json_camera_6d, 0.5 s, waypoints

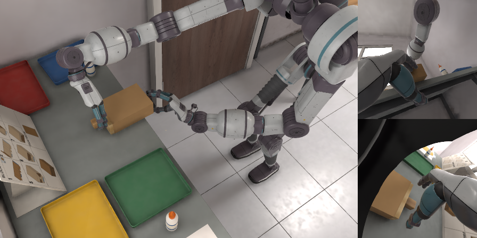R -346 -25 1424, -10 61 78, 58 67 -46, 119, tips 21 -13 152, 30 129 154, 6 130 155. L -126 -79 1626, -99 -4 16, 11 60 80, 100, tips 21 2 154, 30 -118 155, 6 -118 154. Base. Camera 2030, 3 -59 -81
{"right": {"position": [-0.346, -0.025, 1.424], "rotation": [0.809, -0.411, 0.421, 0.580, 0.674, -0.458], "gripper": 0.119, "thumb": [0.021, -0.013, 0.152], "index": [0.030, 0.129, 0.154], "middle": [0.006, 0.130, 0.155]}, "left": {"position": [-0.126, -0.079, 1.626], "rotation": [0.125, -0.803, 0.583, 0.108, 0.595, 0.796], "gripper": 0.100, "thumb": [0.021, 0.002, 0.154], "index": [0.030, -0.118, 0.155], "middle": [0.006, -0.118, 0.154]}, "base": [0.000, 0.000, 0.000]}

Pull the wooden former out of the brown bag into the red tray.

{"right": {"position": [-0.350, 0.000, 1.459], "rotation": [0.809, -0.411, 0.421, 0.580, 0.673, -0.458], "gripper": 0.082, "thumb": [0.022, 0.010, 0.153], "index": [0.030, 0.107, 0.155], "middle": [0.006, 0.112, 0.154]}, "left": {"position": [-0.127, -0.079, 1.626], "rotation": [0.126, -0.803, 0.582, 0.111, 0.594, 0.796], "gripper": 0.100, "thumb": [0.022, 0.002, 0.154], "index": [0.030, -0.118, 0.155], "middle": [0.005, -0.119, 0.155]}, "base": [0.000, 0.000, 0.000]}
